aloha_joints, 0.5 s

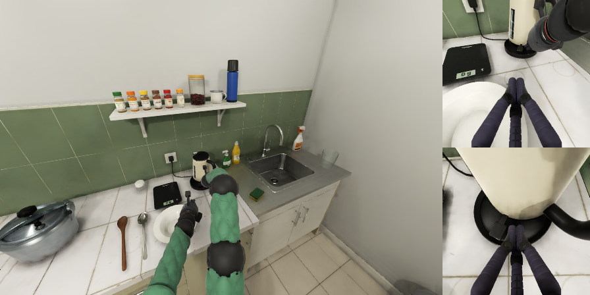R joints 61 26 4 81 25 9 109, 409 -839 45, 47 -52 -71, -41 -84 35, 2. L joints -66 49 65 13 126 -5 77, 362 -598 116, 37 -85 -37, -72 -52 47, 2. Torso joints 177. Camera 5 -93 767, 31 -83 -46, -94 -35 0
[-1.157, 0.847, 1.136, 0.234, 2.201, -0.084, 1.342, 0.02, 1.070, 0.458, 0.065, 1.414, 0.430, 0.151, 1.896, 0.02, 0.177]

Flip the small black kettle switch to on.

[-1.157, 0.847, 1.136, 0.234, 2.201, -0.084, 1.342, 0.00, 1.079, 0.395, 0.176, 1.408, 0.635, 0.118, 1.686, 0.00, 0.177]
